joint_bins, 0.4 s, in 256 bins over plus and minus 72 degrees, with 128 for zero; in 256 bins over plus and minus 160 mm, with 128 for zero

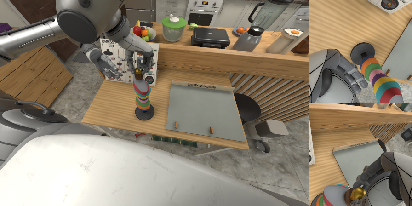R joints 140 12 -93 106 122 -79 159, 404 188 374, -12 15 -98, 63 -75 -19, 20, tips 16 34 136, 26 70 137, 7 70 138, -11 44 71. L joints 22 88 -18 116 137 -81 99, 431 315 300, -35 -93 -10, -7 -8 99, 27, tips 14 -24 135, 25 -68 137, 7 -66 137, -11 -43 72. Torso joints 813. Base. Camera 119 26 656, 49 16 -86, 31 -95 0

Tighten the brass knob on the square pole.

126 128 130 127 128 124 134 11 128 128 128 128 128 128 128 128 128 128 128 128 128 128 128 128 128 128 128 66 128 128 128 128 128 128 128 128 128 128 128 128 128 128 128 128
